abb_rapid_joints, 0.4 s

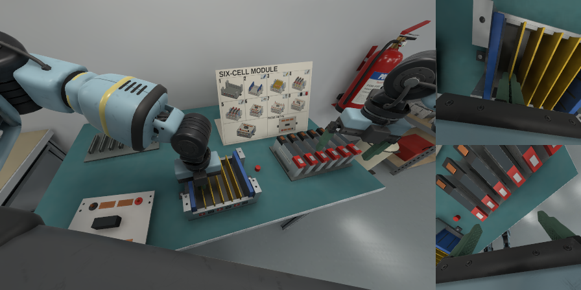R joints 122 54 -87 102 -85 97 -125, 502 -296 163, 0 0 -100, -12 -99 0, 110. L joints 133 27 -115 122 96 -67 113, 384 96 66, -1 0 -100, 40 -92 0, 2. Torso joints 422. Base. Head 9 48. Camera 184 13 479, 67 11 -74, 16 -99 0
T_ROB_R: MoveAbsJ [121.5,54.0,-87.4,101.9,-84.6,97.2,-124.9], vmax, fine, tool0;
T_ROB_R: g_MoveTo 110.0;
T_ROB_L: MoveAbsJ [133.3,27.4,-115.5,122.0,96.1,-67.3,113.3], vmax, fine, tool0;
T_ROB_L: g_MoveTo 1.9;
Set_torso [421.9];
Set_base [0.0,0.0,0.0];
Set_head [9.0,47.6];

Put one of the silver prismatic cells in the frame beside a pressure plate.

T_ROB_R: MoveAbsJ [121.9,54.0,-87.2,101.9,-84.4,97.5,-124.8], vmax, fine, tool0;
T_ROB_L: MoveAbsJ [133.3,27.3,-115.7,122.1,95.7,-67.2,113.5], vmax, fine, tool0;
T_ROB_L: g_MoveTo 14.9;
Set_torso [419.6];
Set_base [0.0,0.1,0.0];
